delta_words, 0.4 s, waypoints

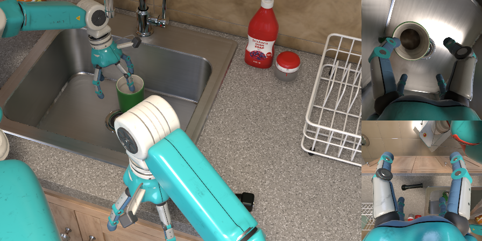R -45 793 474, 0 100 0, -43 0 90, 126, tips 0 -73 123, 72 0 123, 0 72 123, -72 0 123. L -177 1092 1054, 21 96 -18, 76 -28 -59, 106, tips 0 60 123, 59 0 123, 0 -59 123, -59 0 123. Camera 1215, 0 77 64, 100 0 0

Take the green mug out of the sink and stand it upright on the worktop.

R right 0 L right 24 down 3 away 27 tipaway 0 open 1t500500500i500500500m500500500r500500500
